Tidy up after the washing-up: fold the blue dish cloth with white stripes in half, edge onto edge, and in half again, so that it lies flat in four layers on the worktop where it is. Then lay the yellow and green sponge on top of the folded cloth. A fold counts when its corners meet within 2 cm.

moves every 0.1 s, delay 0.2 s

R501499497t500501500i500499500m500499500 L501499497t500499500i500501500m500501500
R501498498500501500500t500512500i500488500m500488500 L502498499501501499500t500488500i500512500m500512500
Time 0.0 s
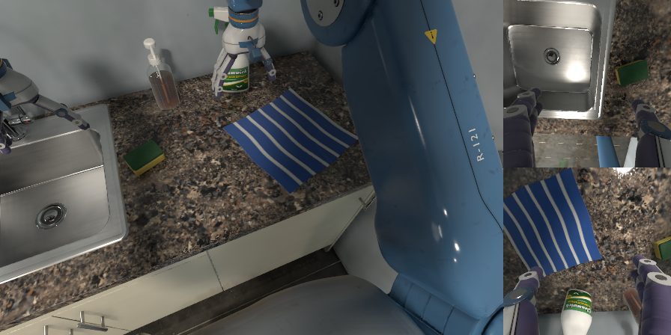C555 R496608388500600500407500462126t500425646i512574647m488574647e528524311 L392608345500600500593500538126t500575645i512426647m488426647e424524269

R501501496500503500500 L505500498501503498500i500512500m500512500
R502504495501506500500t500511499i500489499m500489499 L507502497501506497500t500489500i500511500m500511500
R503505493501508500500t500507499i500490499m500490499 L509503497502508496500t500493499i500511499m500511499
R504507492500511500500t500506500i500489500m500489500 L512504497503511494500t500494500i500511500m500511500
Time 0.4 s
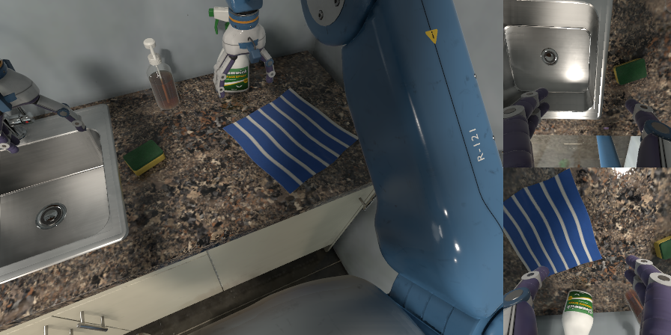C555 R496608388500600500406500465110t500436646i512562647m488562647e528523311 L393608346502600500594498535110t500564646i512437647m488437647e423523269

R504508491500513500500t500506500i500488500m500488500 L516505498504514493500t500494500i500511500m500511500
R504510491501514501500t500506500i500488500m500488500 L517506498505515492500t500494500i500512500m500512500
R504510491501514501500t500507500i500488500m500488500 L518507498505516491500t500493500i500512500m500512500
R504509491500514500500t500508500i500495500m500495500 L518507498506515491500t500492500i500512500m500512500
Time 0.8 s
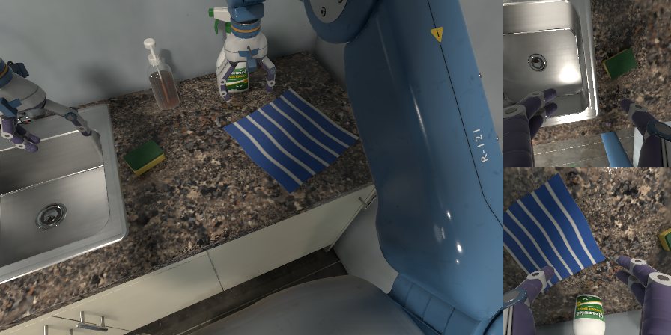C555 R497612386500600500402500481089t500444646i512550647m488550647e528522311 L398610346511599504598489518090t500557646i512449647m488449647e423523268

R504509491500514500500t500509500i500495500m500495500 L518508498506515492500t500491500i500512500m500512500
R504510491500514500500t500509500i500496500m500496500 L517507498507515492500t500491500i500511500m500511500
R504509492500514500500t500509500i500496500m500496500 L517507498508515492500t500491500i500505500m500505500
R504509492500514500500t500501500i500496500m500496500 L518507498508515492500t500491500i500504500m500504500
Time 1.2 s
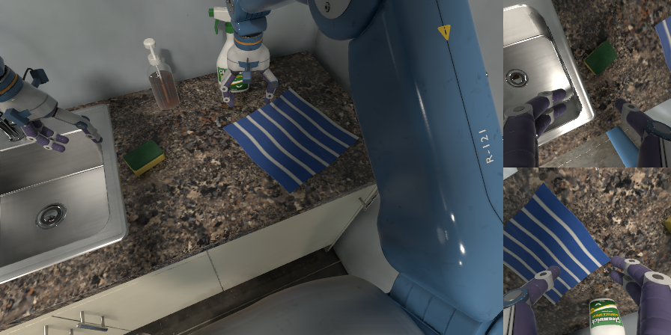C555 R499616383500600501400500501072t500453646i512542647m488542647e528521310 L406614346524597508597477495067t500548646i512463647m488463647e423523268

R504509491501514500500t500512499i500488499m500488499 L518507498508515492500t500489500
R504510491501514501500t500505500i500496500m500496500 L518507499509515492500t500497499i500504499m500504499
R504510491500514501500t500514498i500492499m500492499 L518507498510515492500t500488498i500512498m500512498
R504509491500514500500t500497500i500506500m500506500 L518507498510514493500t500496499i500503499m500503499
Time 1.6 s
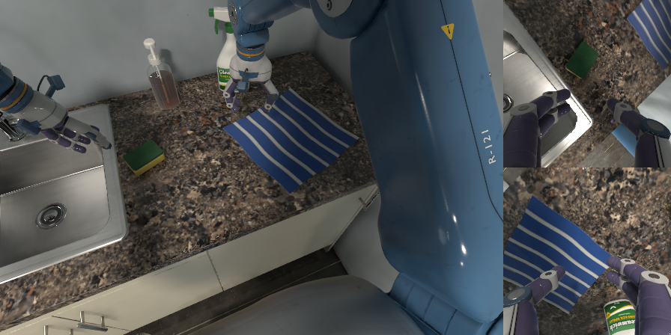C555 R500620380500600501402500521055t500462645i512534646m488534646e529521309 L413617347536592512590468471051t500536646i512468647m488468647e422524268

R503509491500514500500 L517507499510514493500t500486497i500508498m500508498
R503510492500514500500 L518507498511514493500t500501501i500494501m500494501
R504510492500514500500 L518507498512514493500
R504510491501514500500 L518507499512513493500
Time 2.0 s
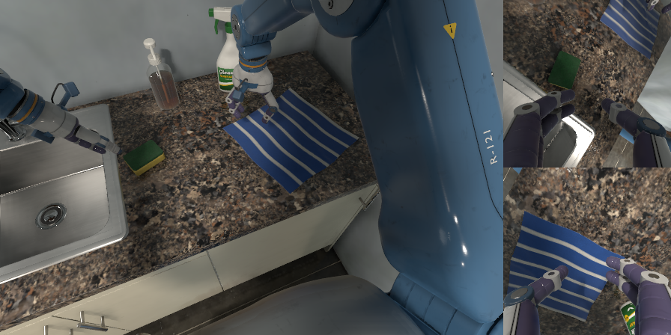C555 R501625378500600501409499541057t500463645i512536646m488536646e529520309 L420620347548586515578465449033t500527644i512476645m488476645e421525269

R504511491501514501500 L518507499512513493500
R504512491500514501500 L518507498513513493500
R504513492500514500500 L518508498513512494500
R504515492500514500500 L516507498512510495500
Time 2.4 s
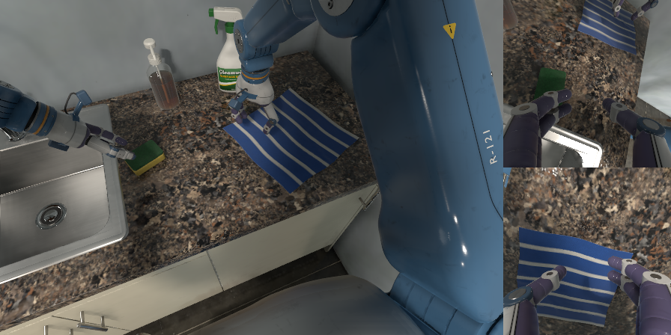C555 R502630375499600502419498559060t500461645i512538646m488538646e529520309 L427623347560578519563469429044t500531645i512470646m488470646e420528271

R504517491500514500500 L513505499510508495500
R503521492500512501500 L509502499507506496500
R502526495501508501500 L507501498505504498500
R502526496501504500500 L505501498504503499500
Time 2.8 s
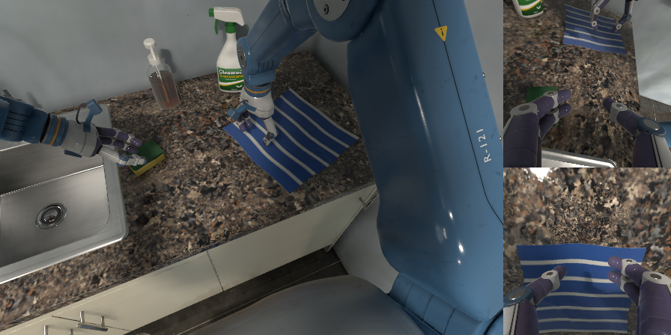C555 R503637372500600502432499574060t500461645i512538646m488538646e528522310 L433626348568570521551476417044t500531645i512470646m488470646e420531273

R502521497 L505501498503502499500
R501511498500500500500 L503500498502501499500
R500504498 L502499498
hold
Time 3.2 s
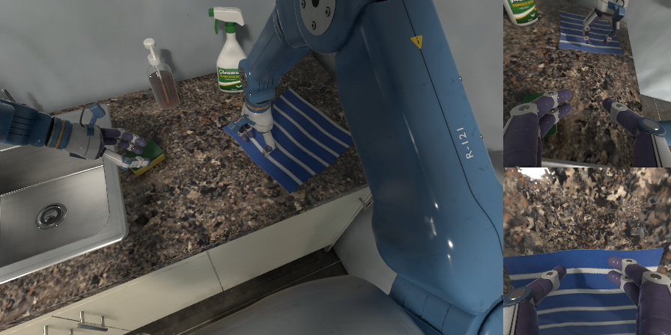C555 R504647371500600502437498577060t500461645i512538646m488538646e527527314 L435627347570568522547479414044t500531645i512470646m488470646e420532273

hold
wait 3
R502498498 L501498497
hold
R501498497 L502498497
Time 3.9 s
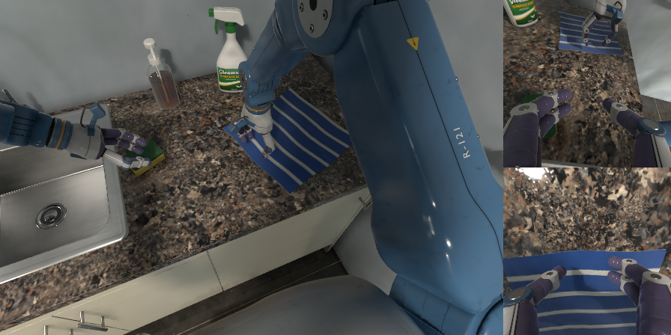C555 R504648371499600502436498577060t500461645i512538646m488538646e527528314 L435627348570568522547480414044t500531645i512470646m488470646e420532274

hold
hold
R501506498
R502514498
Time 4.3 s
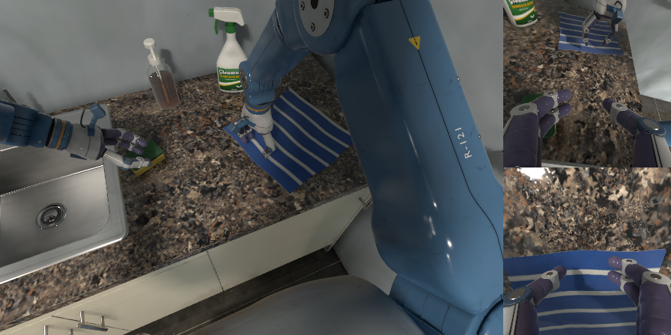C555 R504647371499600502436498577060t500461645i512538646m488538646e527528314 L436627347570568522547480414044t500531645i512470646m488470646e420532273

R502517498
R502515499
R501508499
R501503498
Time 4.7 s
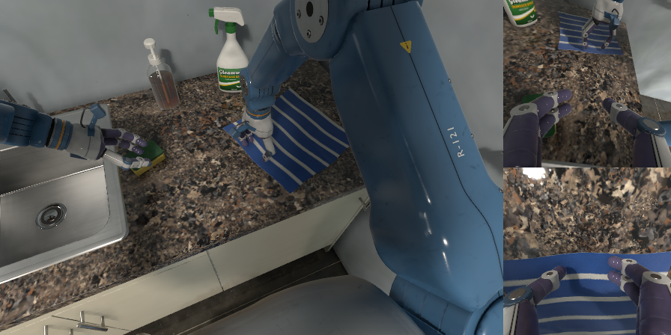C555 R504652371500600502436498577060t500461645i512538646m488538646e526531316 L436627347570568522547480414044t500531645i512470646m488470646e420532273

hold
Rt500505500i500495500m500495500
hold
hold
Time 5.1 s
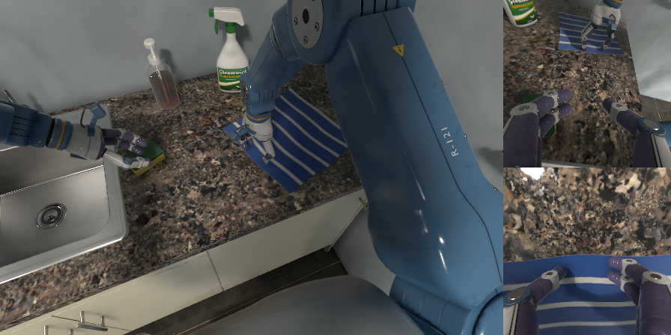C555 R504654371500600502436498577060t500461645i512538646m488538646e526532317 L436627347570568522547480414044t500531645i512470646m488470646e420532274

Rt500505500i500495500m500495500
Ri500495500m500495500
Rt500505500
Rt500504500i500495500m500496500
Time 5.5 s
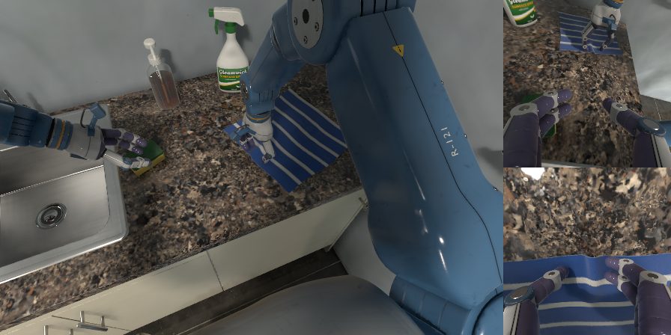C555 R504654371500600502436498577051t500465645i512533646m488533646e526532317 L436627347570568522547480414044t500531645i512470646m488470646e420532274

Rt500504500i500496500m500496500
Rt500504500i500496500m500496500
Rt500504500i500496500m500496500
Rt500504500i500496500m500496500
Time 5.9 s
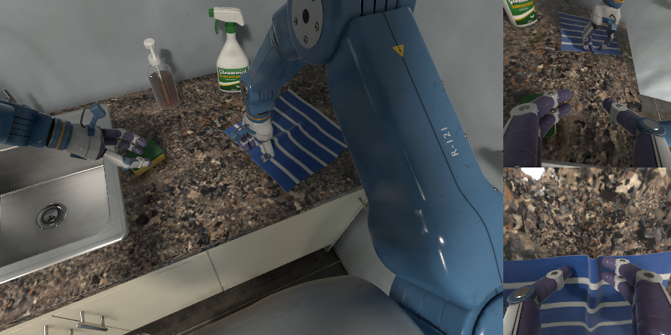C555 R504654371500600502436498577042t500469645i512528646m488528646e526532317 L436627347570568522547480414044t500531645i512470646m488470646e420532274

Rt500504500i500496500m500496500
Rt500504500i500496500m500496500
Rt500499500i500496500m500496500
Ri500496500m500496500
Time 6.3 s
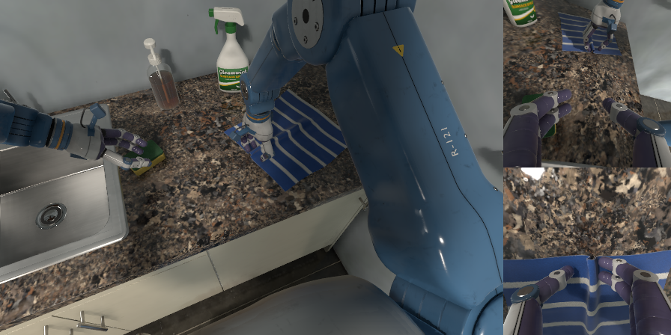C555 R504654371500600502436498577034t500473645i512524646m488524646e526532317 L436627347570568522547480414044t500531645i512470646m488470646e420532274

Ri500496500m500496500
Ri500496500m500502500
Ri500496501
Rt500504499i500498499m500497499
Rt500515496i500490496m500486496
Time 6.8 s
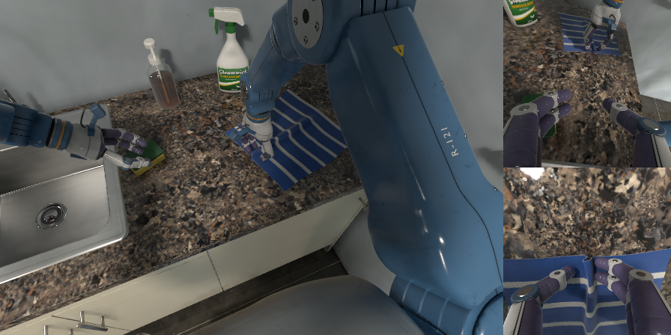C555 R504654371500600502436498577029t500473645i512519646m488519646e526532317 L436627347570568522547480414044t500531645i512470646m488470646e420532274

R501500498t500526490i500483492m500478492
Rt500526489i500481492m500479492
Rt500518492i500485494m500484494
Ri500488496m500488496
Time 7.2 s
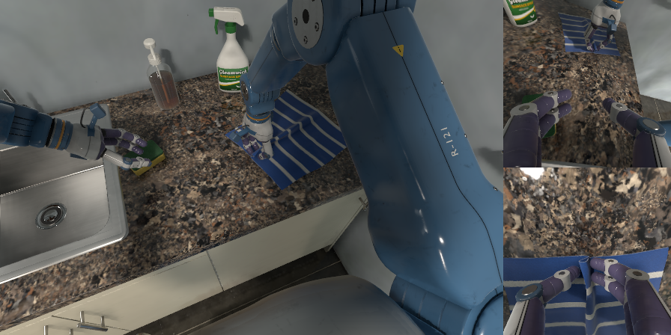C555 R504655371499600502436498577006t500486641i512509643m488509643e526532317 L436627347570568522547480414044t500531645i512470646m488470646e420532273

Rt500513495i500488496m500488496
Rt500514494i500487495m500487495
Rt500516493i500486494m500486494
Rt500516491i500485493m500485493
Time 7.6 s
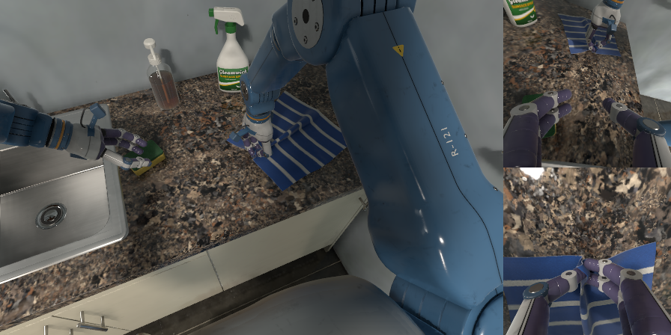C555 R504654371499600502436498577000t500492640i512504643m488503643e526532317 L436627347570568522547480414044t500531645i512470646m488470646e420532273

R501499498501500500500t500517491
Ri500484492m500484492
Rt500518490
hold
hold
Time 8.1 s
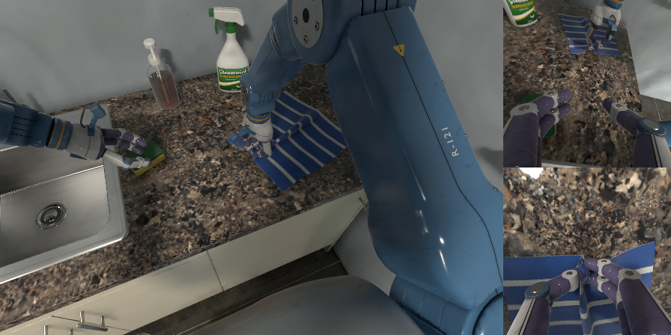C555 R504654371499600503436498577000t500492641i512503644m488503644e526532317 L436627347570568522547480414044t500531645i512470646m488470646e420532273

R500499498501500500500
hold
R501499498501500500500
hold
R501499498501500500500
hold
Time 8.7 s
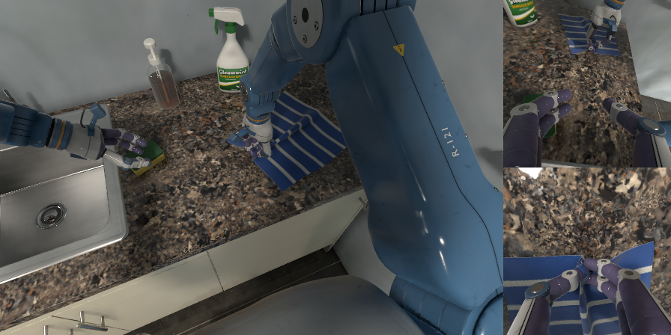C555 R504654371500600504436497577000t500492641i512503644m488503644e526532317 L436627347570568522547480414044t500531645i512470646m488470646e420532273

hold
hold
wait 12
R490495495500503500500
R479491491501506500500
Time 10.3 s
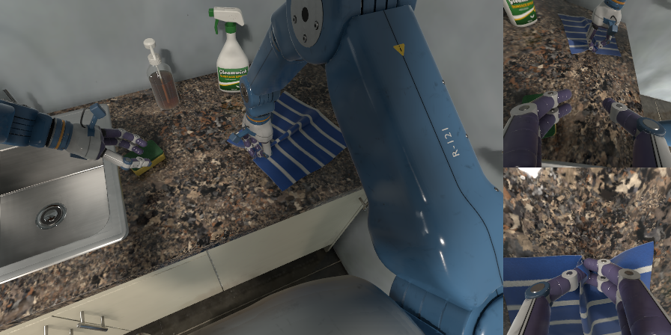C555 R504654371500600504436496577000t500492641i512503644m488503644e526531316 L436627347570568522547480414044t500531645i512470646m488470646e420532273

R469491489501511500500
R465495488500515501500
R465499488500516501500
R467500489500515501500
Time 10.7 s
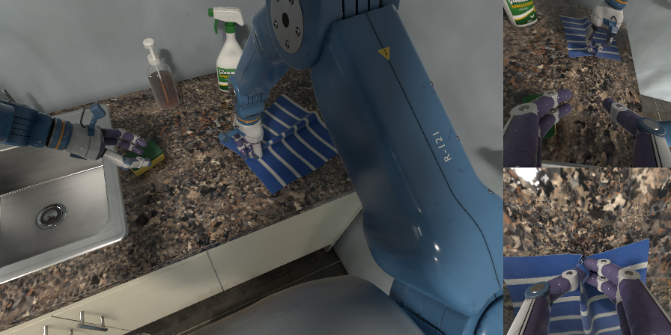C555 R497652369500600505443496582000t500492641i512503644m488502644e518530312 L436627347570568522547480414044t500531645i512470646m488470646e420532273

R475500491500512501500
R482499492500508501500
hold
R497498496500501501500
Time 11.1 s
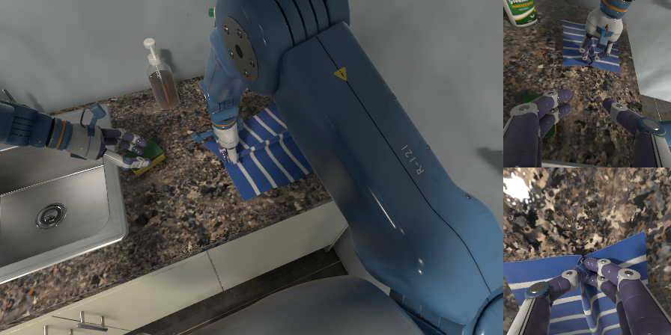C555 R484652365502600505462496593000t500492641i512503644m488502644e508533307 L436627347570568522547480414044t500531645i512470646m488470646e420532273

hold
R500499498 L501499498
hold
hold
